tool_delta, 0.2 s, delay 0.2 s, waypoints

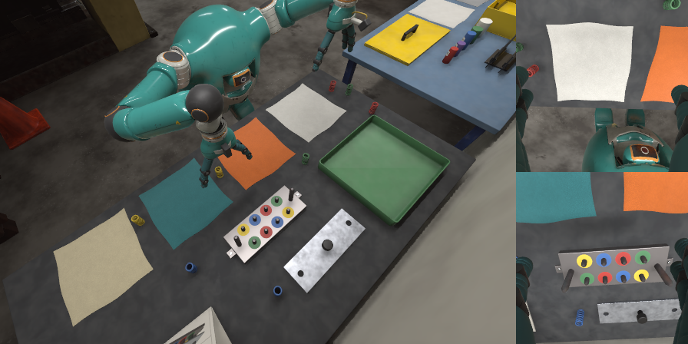R -119 552 350, 0 100 0, 76 0 65, 126, tips 0 -75 146, 12 74 147, -12 74 147. L 208 454 687, 0 100 0, -76 0 -65, 126, tips 0 75 145, 12 -74 147, -12 -74 147. Base. Camera 777, -5 86 52, 100 5 0

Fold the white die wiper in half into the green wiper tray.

R501501499500500500500 L501500500500500500500 B524555500
